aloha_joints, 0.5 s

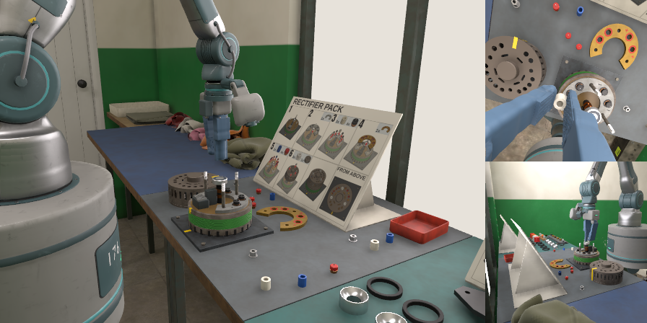R joints -40 26 123 -1 31 -164, 370 281 159, 1 0 -100, 42 -91 1, 16. Torso joints 255. Camera 328 -632 399, 10 96 -27, 99 -11 0
[-0.695, 0.449, 2.153, -0.012, 0.534, -2.870, 0.18, 0.255]

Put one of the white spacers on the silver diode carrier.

[-0.671, 0.402, 2.286, -0.029, 0.457, -2.888, 0.12, 0.255]
